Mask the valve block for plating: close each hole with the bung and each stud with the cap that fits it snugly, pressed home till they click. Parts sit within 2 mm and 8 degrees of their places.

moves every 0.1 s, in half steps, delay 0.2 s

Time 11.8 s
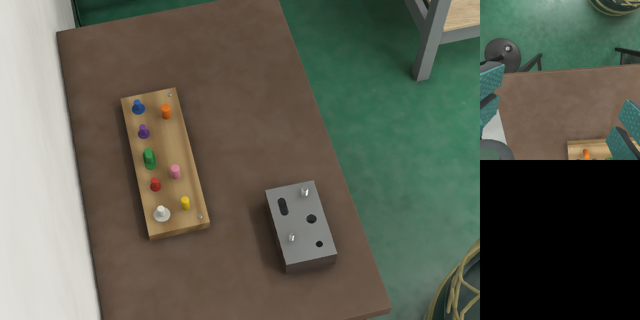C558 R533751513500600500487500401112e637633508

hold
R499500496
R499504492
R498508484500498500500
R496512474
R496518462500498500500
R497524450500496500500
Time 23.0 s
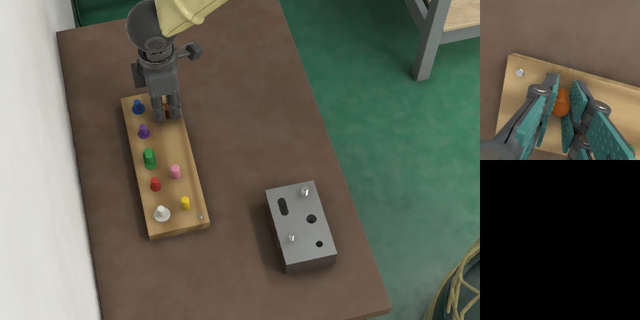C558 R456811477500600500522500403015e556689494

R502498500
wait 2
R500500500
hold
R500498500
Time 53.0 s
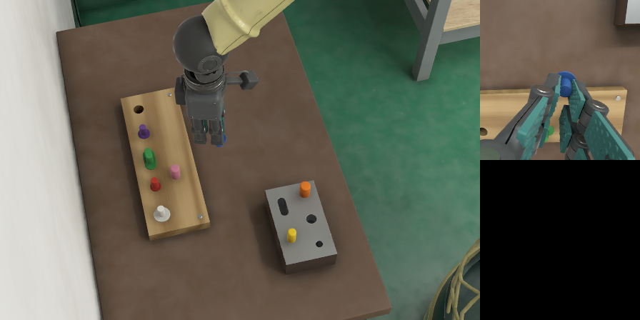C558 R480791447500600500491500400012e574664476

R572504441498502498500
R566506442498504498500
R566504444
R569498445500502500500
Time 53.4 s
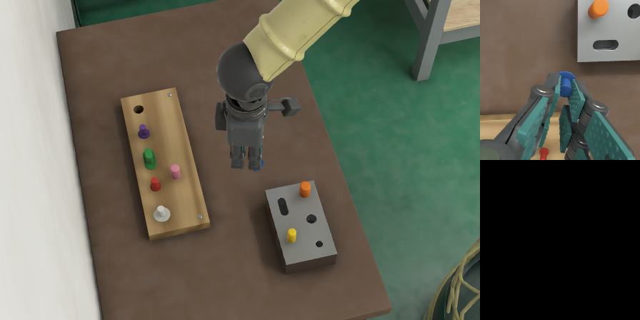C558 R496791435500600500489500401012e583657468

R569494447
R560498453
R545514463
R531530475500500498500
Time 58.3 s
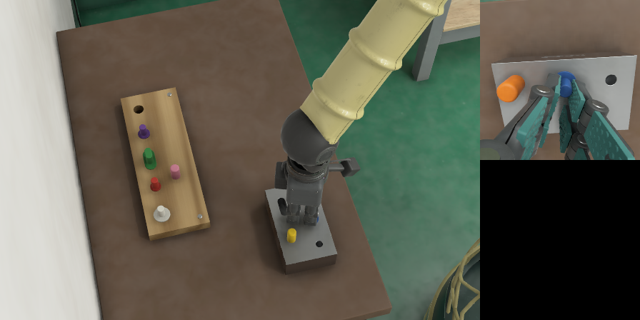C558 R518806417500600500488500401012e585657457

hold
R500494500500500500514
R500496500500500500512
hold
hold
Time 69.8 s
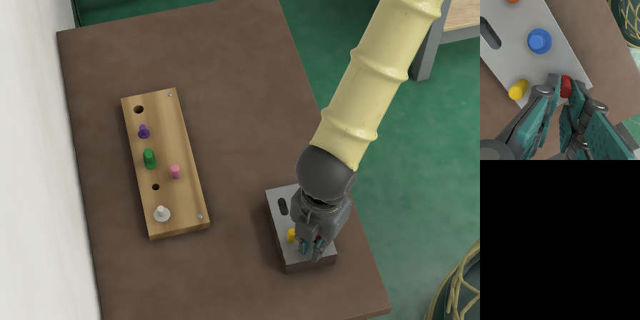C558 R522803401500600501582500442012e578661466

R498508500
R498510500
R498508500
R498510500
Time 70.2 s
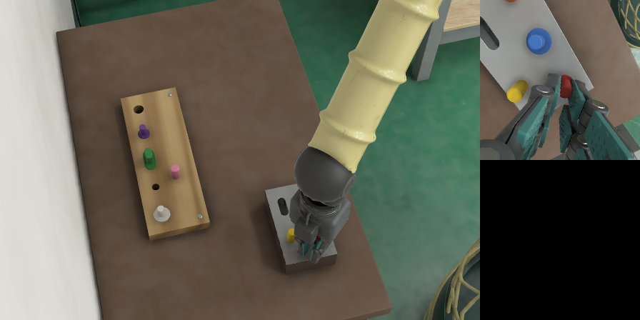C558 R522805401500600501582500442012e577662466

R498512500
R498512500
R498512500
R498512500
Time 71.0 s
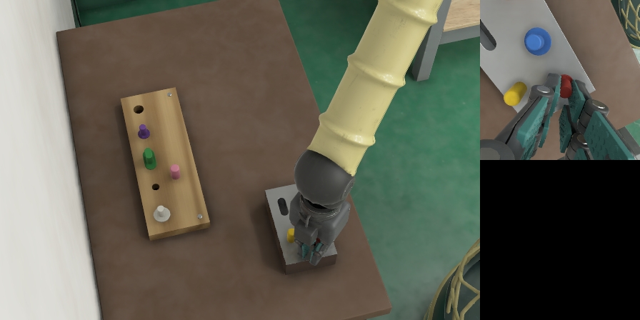C558 R522806401500600501582500442012e576663465

R500508500
R502502500
R502498500
R502496500
R502494500
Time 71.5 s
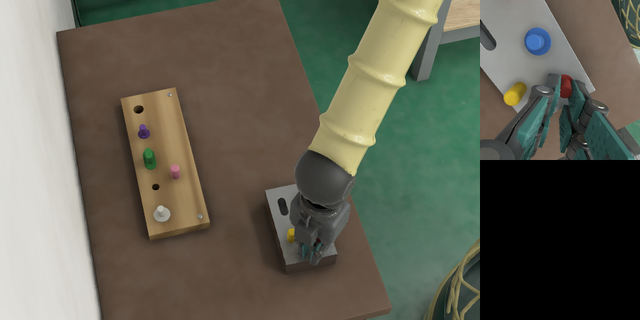C558 R522806401500600501582500442012e577663465

R502492500
hold
R502492500
hold
hold
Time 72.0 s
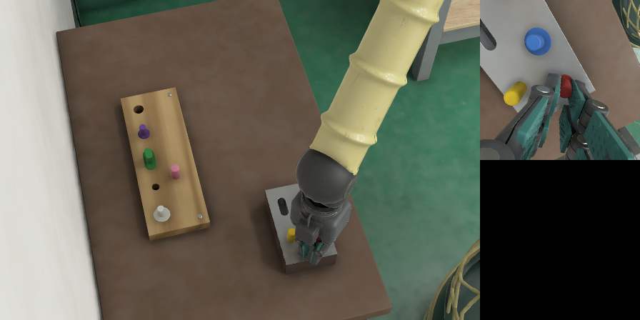C558 R523806401499600500582501443012e577662465

R502494500500500498515
R502496500500500498514
hold
R500500498
hold
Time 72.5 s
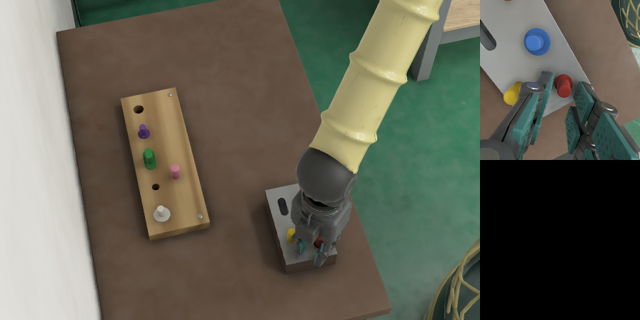C558 R523806401500600500582500443026e577662466

hold
hold
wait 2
R500494500
R500488500
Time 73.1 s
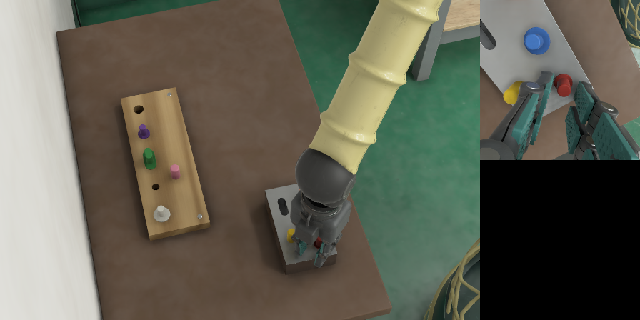C558 R523806401500600500582500443026e577662466

R500478502
R498470502
R491458507
R480454515500498500500
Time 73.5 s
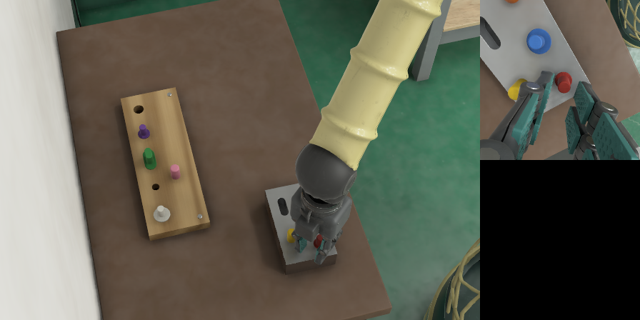C558 R523802401500600500582500442026e578661467

R461462526500490500500
R445478537500480500500
R430490545500476500500
R426494547500476500500
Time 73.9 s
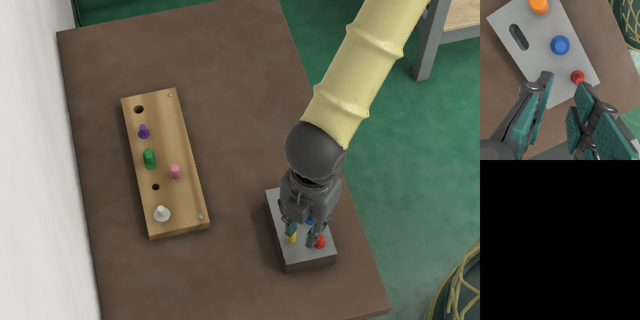C558 R517794405500600500585500447026e580659473

R426496547500476500500e465540550
R428498545500476500500e464542546
R428502547500474502500e468540543
R428502549500474502500e469540539
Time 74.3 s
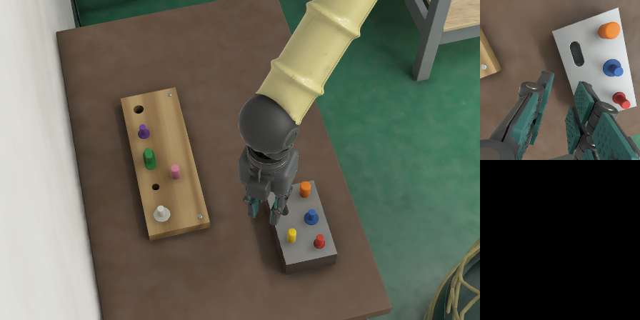C558 R501793415501600500593499463026e572666484

R426502549500476502500e469544537
R426502549502476502500e468544533
R428502547502476502500e470544531
R432502546500476500500e474542526
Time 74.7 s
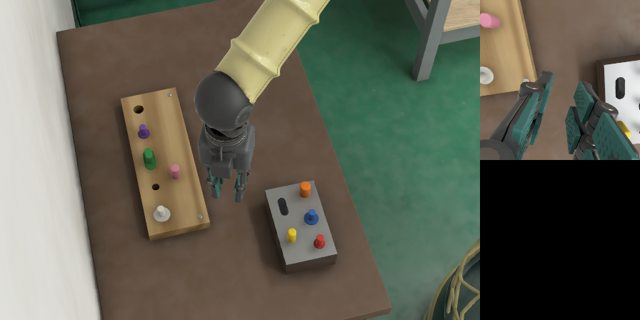C558 R485793426500600500598500481026e565676493

R432502546500476500500e475544524
R430500549500474502500
R428500547500474502500
R430500547500476502500
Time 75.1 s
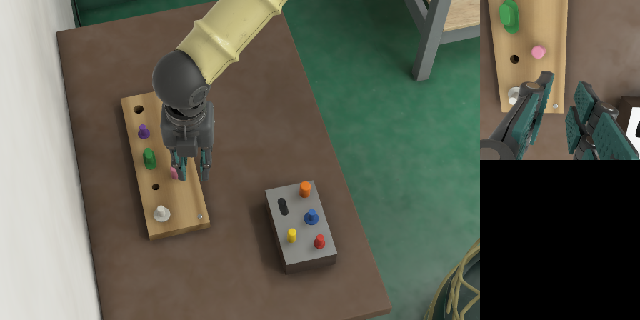C558 R469793436501600500600499500026e559685499

R434502546500476502500
R442508543500478502500
R458524530500486502500
R476542516
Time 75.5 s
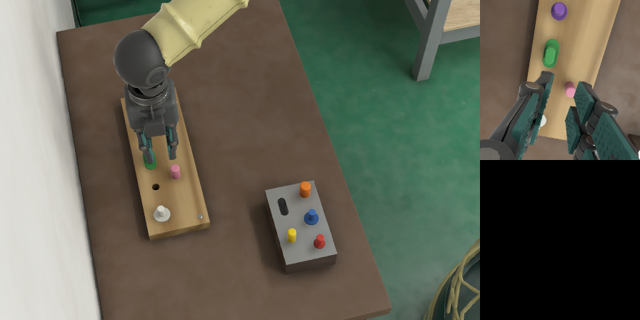C558 R454793446500600500598500518026e554696502

R488544504
R496536499
R500524500500500500500e492518503
R500516500
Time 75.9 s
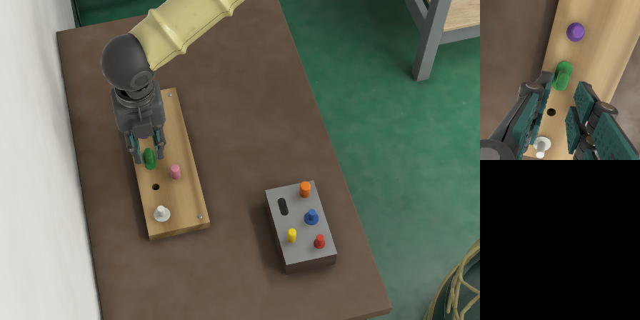C558 R449801449500600500597500522026e550703502

hold
hold
R502498498
hold
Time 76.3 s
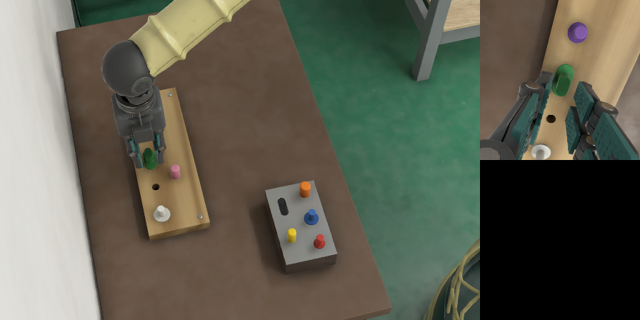C558 R449805449500600500597500523026e549706502

hold
R500502498
R501506496
R501512496
R500516498
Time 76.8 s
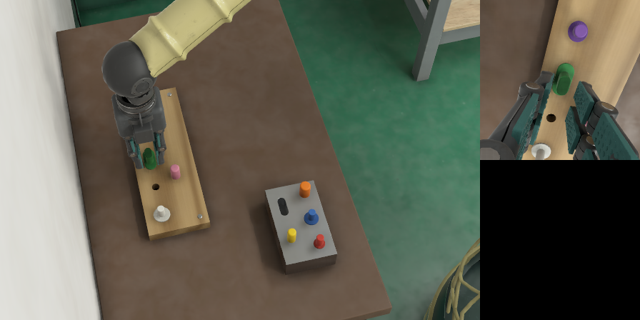C558 R449805449500600500597500523026e549706502

R500518498
R502518498500500500497
R504516497
R502514498
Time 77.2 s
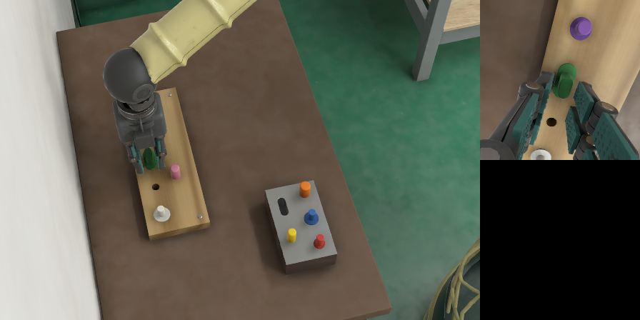C558 R449808448500600500597500523026e548707502

R500510498
R500506498
R500502500
R500500500500500500493
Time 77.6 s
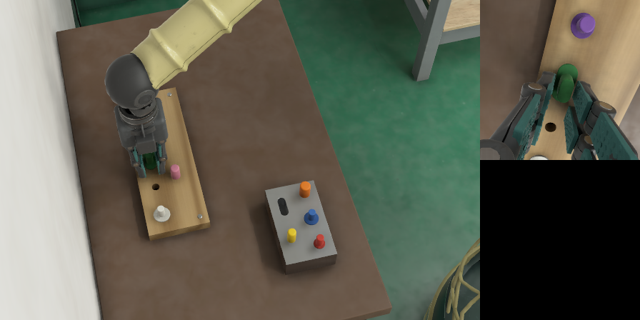C558 R449811448500600500597500523023e548708501

hold
hold
hold
R500500500500500500484
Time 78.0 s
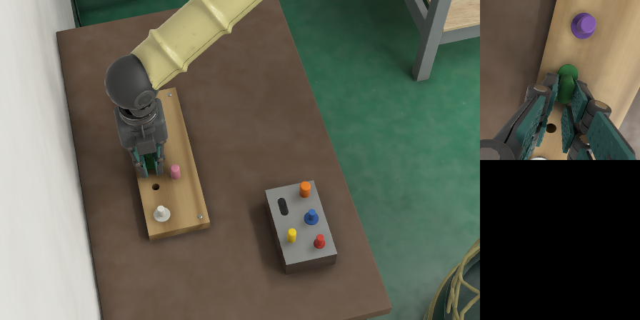C558 R449811448500600500597500523016e547709501

hold
hold
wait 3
R500498500
R500496500
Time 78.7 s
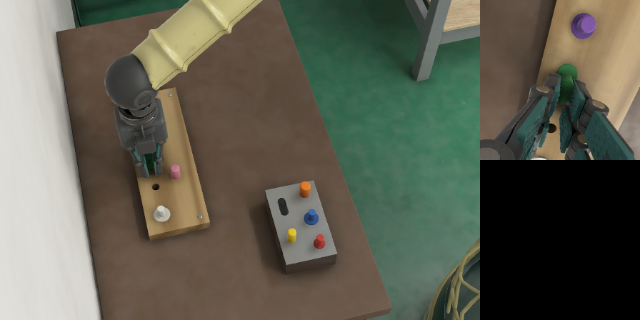C558 R449811448500600500597500523012e547709501

R500492500
R500490502
R502486500
R502484500
R502480500
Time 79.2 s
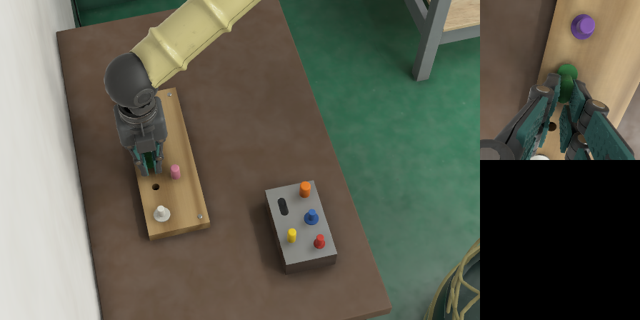C558 R449810448500600500597500523012e548708501

R500478498
R500474500
R500472500
R500468500
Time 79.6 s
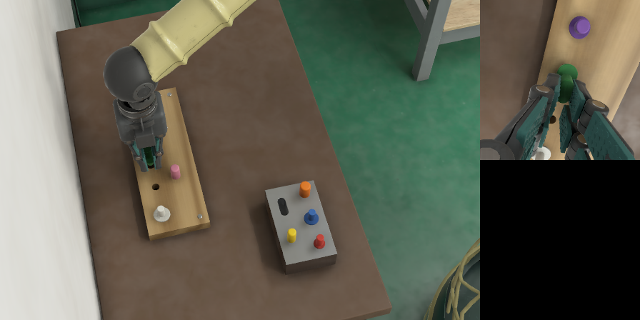C558 R449806448500600500597500523012e549706501

R500464500
R504462497e509484505
R511462494e511480506
R523466489e515472506
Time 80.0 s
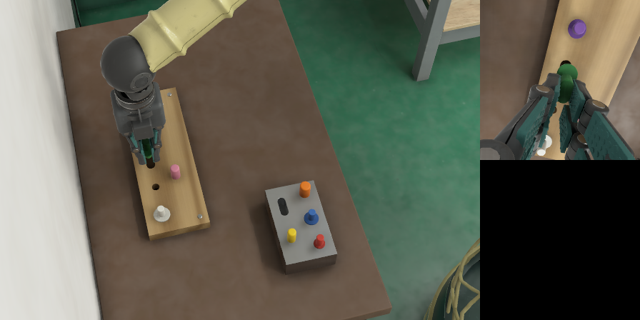C558 R449799448500600500597500523012e550703501

R534470483e519466507
R543480477e519466507
R545486475e519468505
R549492475e521468505
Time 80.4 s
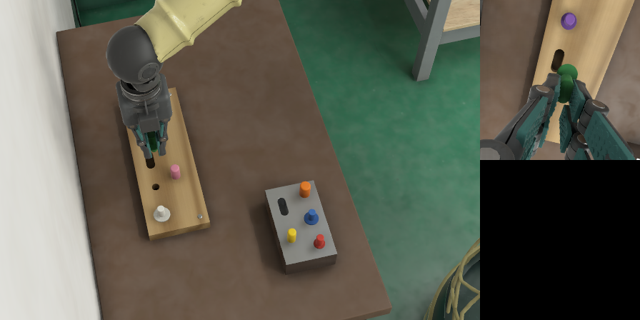C558 R454792446500600500597500522012e553697503

R555494474e521468505
R561500473e521468505
R562502471e521470503
R564504468e520470501
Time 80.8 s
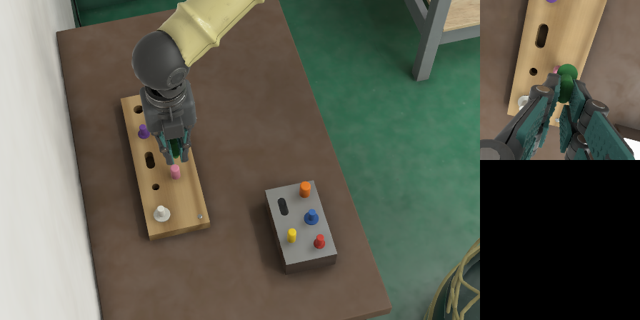C558 R465790441500600500597500523012e558689504

R566502466e520470499
R568500466e522468497
R572498465e523466495
R578498464e525466492
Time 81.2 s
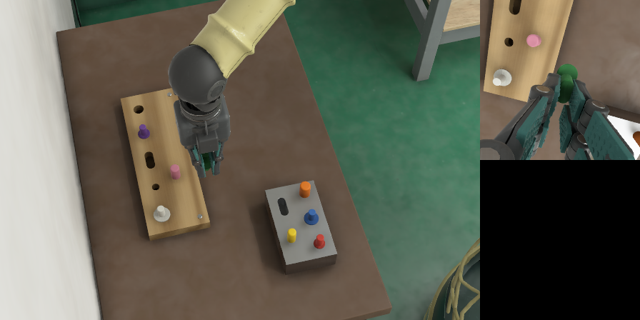C558 R479791434500600500597500523012e562682504

R577498462e525466490
R578498464e525468490
R574498469e523470491
R565504472e519476489
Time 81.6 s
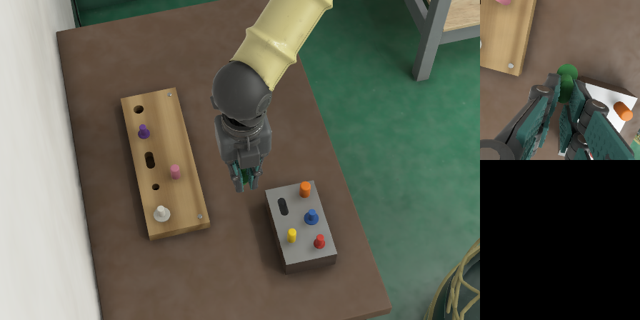C558 R495791427500600500597500522012e568675502

R553514474e510486484
R532526481e498498486
R515532490500502500500e490508489
R503532495
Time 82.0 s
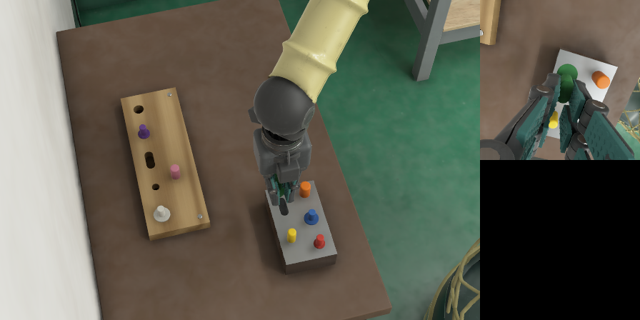C558 R509792421500600500597500522012e572669500

R500528498500500500500
R500518500
R500512500
hold
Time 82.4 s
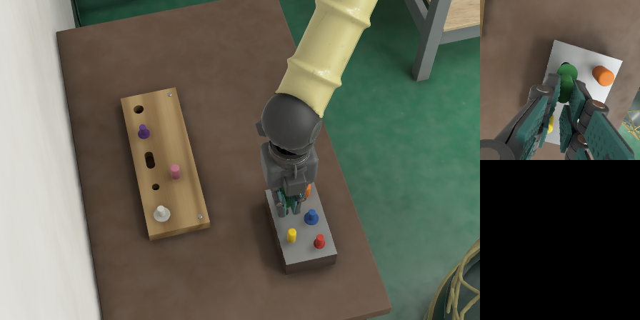C558 R511799419500600500598500522012e570671497

hold
hold
R502504500
R502508498
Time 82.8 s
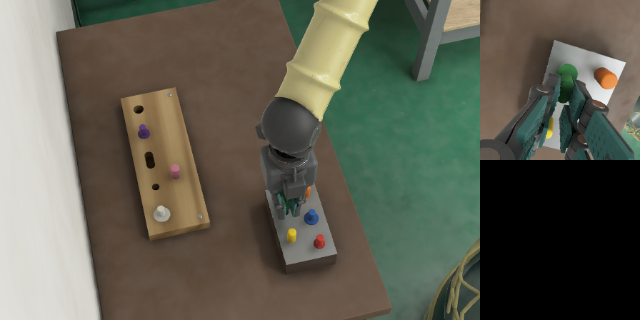C558 R511800419500600500598500522012e569672497

R500508498
R500506498
R500504498
hold
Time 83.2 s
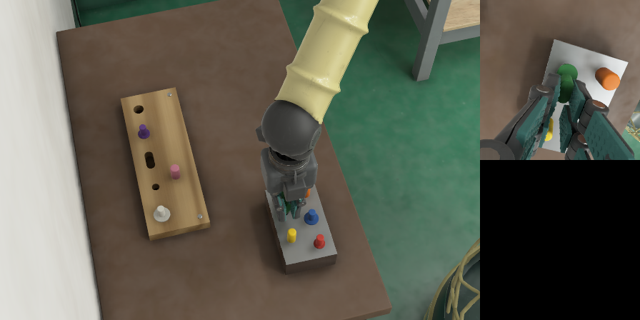C558 R511802419500600500598500522012e569672496

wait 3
R500502502
R500504502
R500506500
R500506498
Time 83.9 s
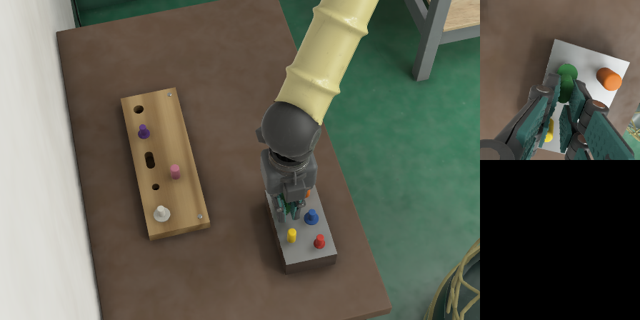C558 R511802419500600500598500522012e568673496

R500506498
R500506500
R500508500
R500510500
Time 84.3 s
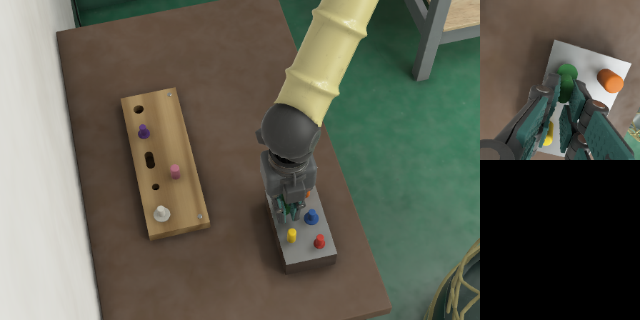C558 R511803419500600500598500522012e568673495

R500508500
R500508500
R500510500
R500512500
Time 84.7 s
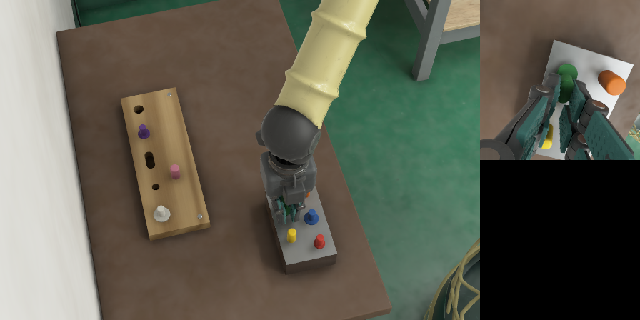C558 R511805419500600500598500522012e568673495

R500512498
R500514498
R500512500
R500512500
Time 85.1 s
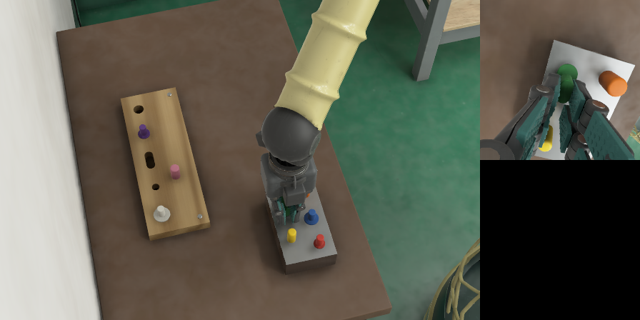C558 R511805419500600501598500522012e567674495

R498514500
hold
hold
R500518500
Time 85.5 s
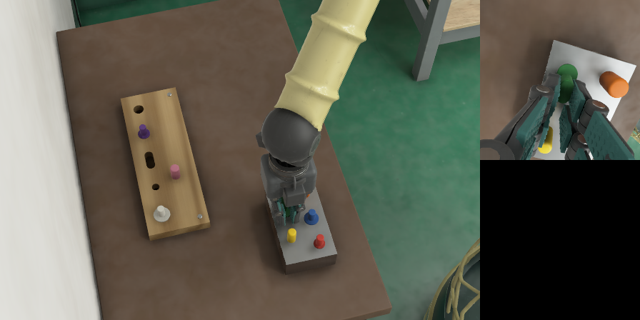C558 R511806419500600501598500522012e567674494

R500520500
hold
hold
R500516498
R500510498
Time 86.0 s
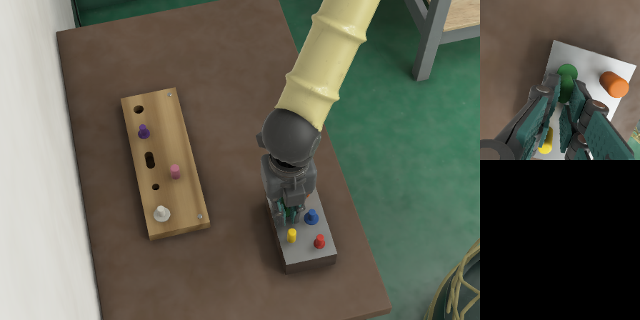C558 R511806419500600501598500522012e567674494

R500506498
R500500500
R500498500
R500494500
hold
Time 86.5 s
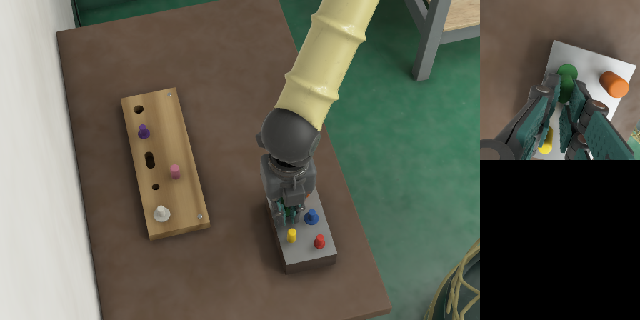C558 R511806419500600500598500522012e567674494

hold
R500496500500500500514
R498498500500500500512
R500498500
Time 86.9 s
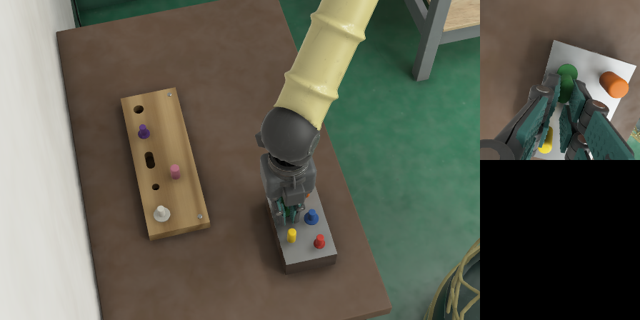C558 R511806419500600500598500522012e567674495

hold
hold
hold
R500494500
R500486500
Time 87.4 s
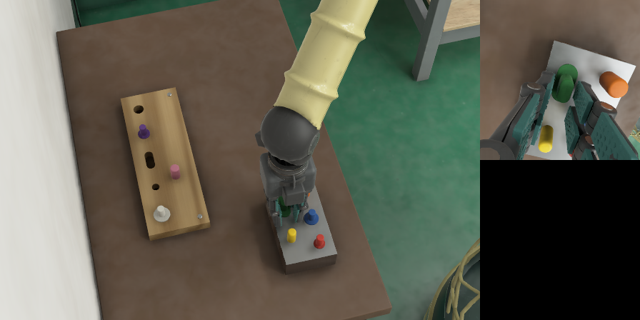C558 R510806419500600500598500522024e567674495

R500474500
R500462500500500500504e512488512
R502454498e516486514
R500452500500500500524e518484513
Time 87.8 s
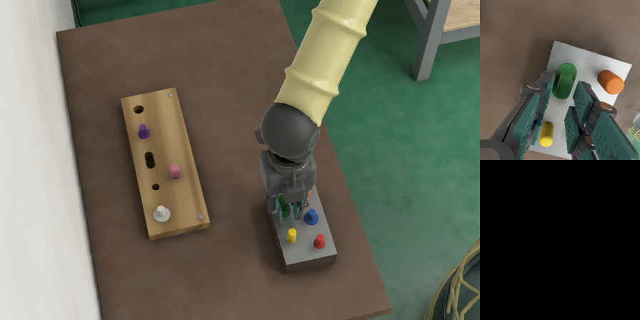C558 R510803419500600500598500522024e568672496

R496452511e519484519
R489452522500500500530e518486526
R485462535e515492532
R482470541500500500530e513498534
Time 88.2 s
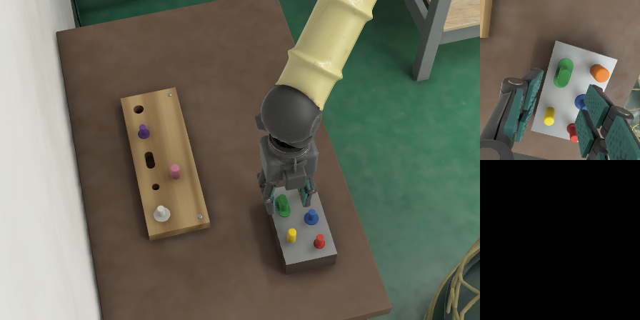C558 R510792420500600500598500522049e572669499

R480476545
R482480545500500500526
R484484543
R487488538502500500511
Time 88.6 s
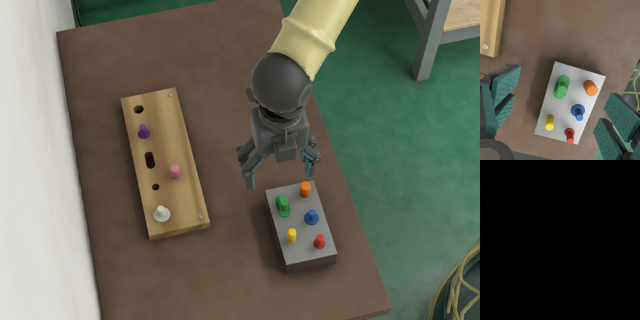C558 R506785428500600500598500522091e575668507

R492492527
R496496515
R499498506
hold
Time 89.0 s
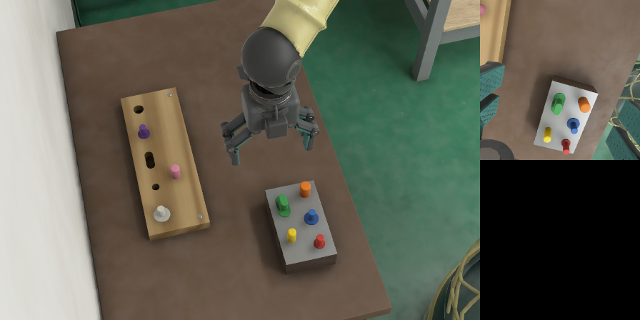C558 R503782436500600500598500522112e577668512

R500500500
hold
hold
hold
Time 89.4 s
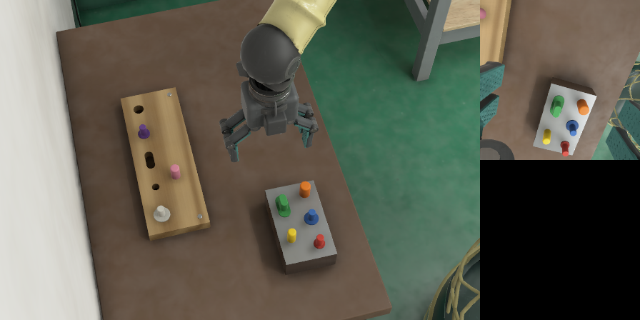C558 R503782437500600500598500522112e578668513

hold
hold
hold
hold
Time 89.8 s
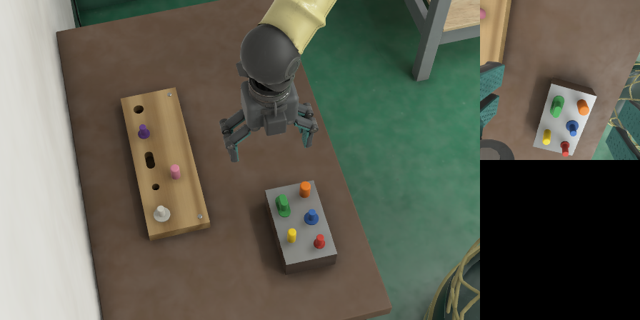C558 R503782437500600500598500522112e578668513

hold
